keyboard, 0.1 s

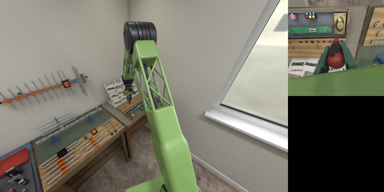R -149 599 795, 0 100 0, -45 -1 -89, 32. Base. Camera 760, 0 56 83, 100 0 0

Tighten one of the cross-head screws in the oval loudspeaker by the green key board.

> x32
